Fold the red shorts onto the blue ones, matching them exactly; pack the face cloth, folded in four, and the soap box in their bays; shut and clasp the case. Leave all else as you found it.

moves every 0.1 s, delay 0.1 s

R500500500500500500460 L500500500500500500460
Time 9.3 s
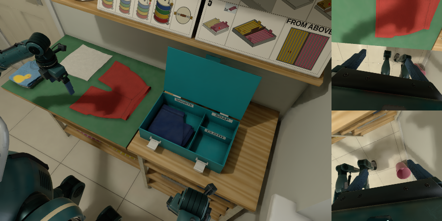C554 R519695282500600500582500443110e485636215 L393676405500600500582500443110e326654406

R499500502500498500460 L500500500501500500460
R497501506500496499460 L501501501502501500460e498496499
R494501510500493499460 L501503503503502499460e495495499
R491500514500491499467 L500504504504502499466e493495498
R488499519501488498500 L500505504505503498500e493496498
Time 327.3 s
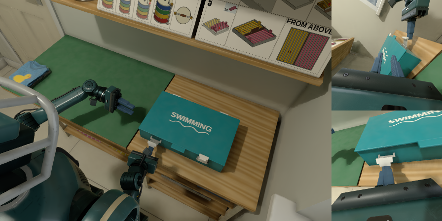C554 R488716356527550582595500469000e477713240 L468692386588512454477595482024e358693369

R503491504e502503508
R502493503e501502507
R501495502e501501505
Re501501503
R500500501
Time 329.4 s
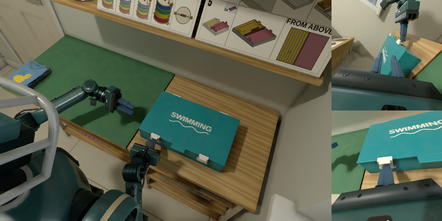C554 R491711361528550582595499468000e479716248 L468692386588512454477595482024e358693369

R502500503
R502500503
R503501504
hold
R500500499
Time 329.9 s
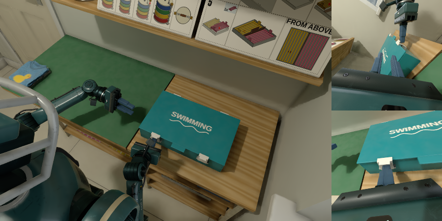C554 R491711362528550582595500468000e479716249 L468692386588512454477595482024e358693369

hold
hold
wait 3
R500501498
R499502495
R499503492
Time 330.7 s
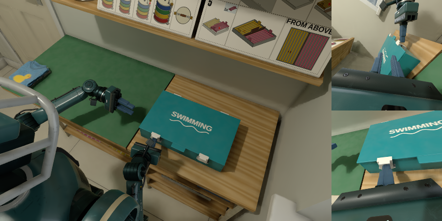C554 R491712362528550582595499468000e479716249 L468692386588512454477595482024e358693369

R498503490500499501500
R497503490
R497503490
R498502493
R498501495
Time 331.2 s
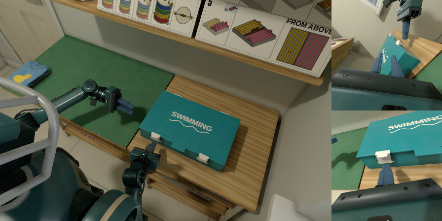C554 R490713356527550582595500468000e478714241 L468692386588512454477595482024e358693369

hold
R499501499
hold
hold
R500500499500500500540 L498499501500500500540
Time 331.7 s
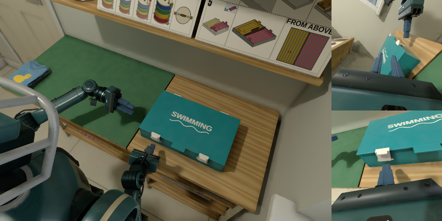C554 R489713356527550582595500468000e478714241 L468692386588512454477595482024e358693369

R501500498500500500540 L496498502500500500540
R502500497500500500540 L493497502500500500540
R502501497500499500540 L490496503500500500540
R502501496500499500540 L488494504500500500540
R503501496500500500540 L486493505500500500540
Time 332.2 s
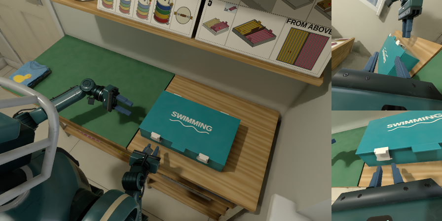C554 R490714355527550582595500469031e479713239 L465691387588512454477595482051e356693369

R504501496500500500540 L485494506500500500540
R504500496499500500540 L485494506500500500540
R504500495499500500540 L486494505500500500532
R504501495500500500540 L486493505
R504501495500499500534 L485494505
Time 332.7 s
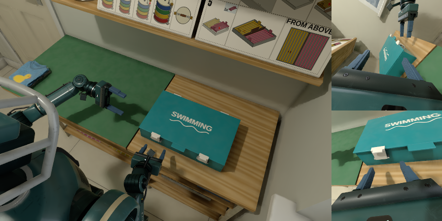C554 R492714352526551582595500469081e481712236 L457687390588513454477595482101e350691369

R503501496 L485494505
R503501496 L487494505e490494501
R502501496 L490494504
R502500497 L493495502
R502500498 L495497501
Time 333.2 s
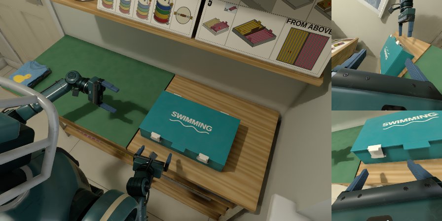C554 R494715350526551582595500470110e483710233 L450684393588513454477595482110e345688369

L497499501
hold
hold
hold
B496500500
B484500500
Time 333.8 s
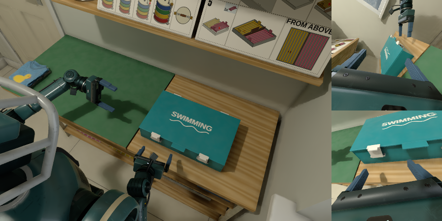C554 R494714349526551582595500470110e483710232 L449683393588513454477595482110e345688369

B468500500
R499499498500500500500 B454500500
B447500500
B448500500
B456500500
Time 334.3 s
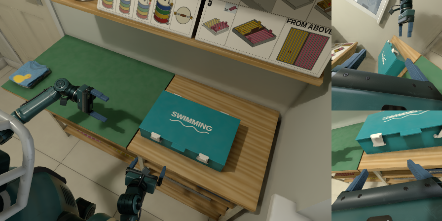C554 R485714331526551582595500470110e473710212 L440683375588513454477595482110e335688348

B471499500
B488499499
hold
hold
hold
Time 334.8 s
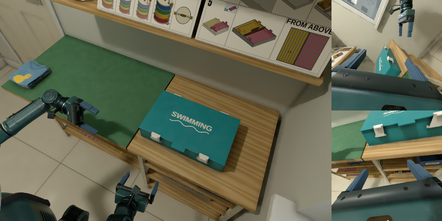C554 R481715322526551582595500470110e470710205 L436683365588513454477595482110e332688342

hold
hold
hold
hold
hold
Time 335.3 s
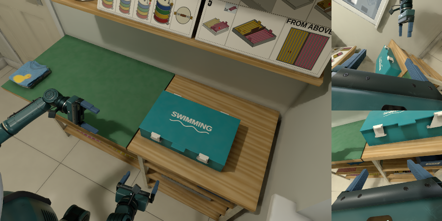C554 R481715322526551582595500470110e470710205 L436683365588513454477595482110e332688342

hold
hold
hold
hold
hold
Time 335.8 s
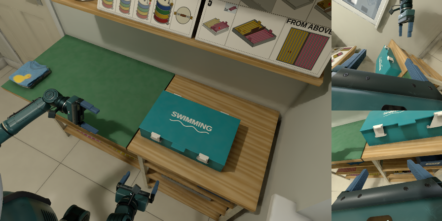C554 R481715322526551582595500470110e470710205 L436683365588513454477595482110e332688342

done
